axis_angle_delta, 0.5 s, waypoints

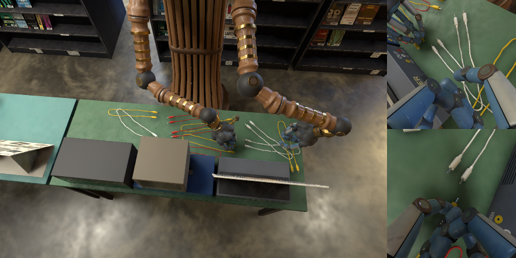R 615 267 819, 17 52 -84, 97 -22 6, 3, tips 0 -8 173, -25 0 113, 0 14 180, 11 1 160. L 607 512 935, -10 -57 -82, -98 18 0, 21, tips 0 19 176, -25 0 114, 0 -22 179, 12 0 157. Base. Camera 1098 121 2061, -41 -6 -91, -9 100 -3

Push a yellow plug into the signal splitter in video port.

right position: 0.0 0.0 1.1; rotation: -0.05 0.99 0.11 0.2; gripper: 0.0; thumb: 0.0 1.3 -1.0; index: 0.0 0.0 0.0; middle: -0.2 -0.6 -0.2; ring: -0.1 -0.1 0.0
left position: 0.0 0.0 0.0; gripper: 2.1; thumb: 0.0 0.0 0.0; index: 0.0 0.0 0.0; middle: 0.0 0.0 0.0; ring: 0.2 0.0 -0.1
base: 0.0 0.0 0.0
